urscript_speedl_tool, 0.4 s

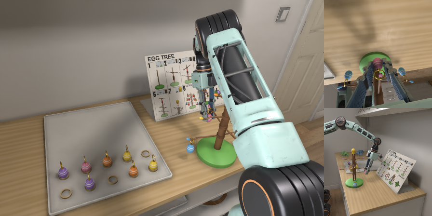R 234 550 765, 20 93 -32, 84 0 55, 27. Base. Camera 1424, 4 57 82, 100 -7 0

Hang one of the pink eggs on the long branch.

speedl(in_tool([-0.003, -0.002, 0.011, 0.00, 0.00, 0.00]), a=5)
rq_move(223)
set_base([0.000, 0.000, 0.000])
